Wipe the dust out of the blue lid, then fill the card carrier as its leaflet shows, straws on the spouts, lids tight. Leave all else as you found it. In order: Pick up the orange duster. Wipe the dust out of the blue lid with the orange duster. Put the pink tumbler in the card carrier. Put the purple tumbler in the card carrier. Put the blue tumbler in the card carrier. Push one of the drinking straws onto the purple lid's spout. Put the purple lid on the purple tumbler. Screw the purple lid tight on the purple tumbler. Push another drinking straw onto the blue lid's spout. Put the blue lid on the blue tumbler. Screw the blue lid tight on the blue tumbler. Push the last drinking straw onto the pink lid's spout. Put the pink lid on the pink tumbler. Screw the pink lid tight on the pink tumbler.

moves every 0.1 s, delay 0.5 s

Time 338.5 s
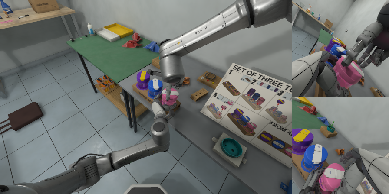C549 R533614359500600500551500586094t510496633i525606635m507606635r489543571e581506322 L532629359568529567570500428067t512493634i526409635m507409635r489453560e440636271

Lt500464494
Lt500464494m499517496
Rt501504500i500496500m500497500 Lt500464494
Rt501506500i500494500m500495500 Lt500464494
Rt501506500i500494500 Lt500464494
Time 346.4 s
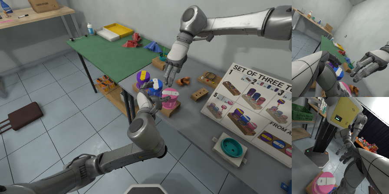C549 R533588359499600499440499420093t510496633i526606635m507606635r489543571e600521320 L515594342568529567570500428085t510499634i525398635m507399635r489456571e435636271

done
